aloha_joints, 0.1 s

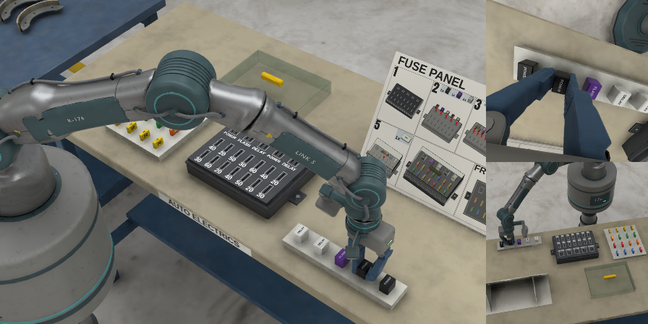R joints 69 68 60 -1 52 -59, 281 -668 37, -1 0 -100, 18 98 0, 21. Torso joints 305. Base. Camera -552 -984 1221, 59 41 -70, 50 -86 -8
[1.209, 1.181, 1.053, -0.010, 0.908, -1.022, 0.23, 0.305, 0.000, 0.000, 0.000]

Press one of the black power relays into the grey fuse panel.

[1.204, 1.111, 1.095, -0.010, 0.936, -1.017, 0.00, 0.305, 0.000, 0.000, 0.000]
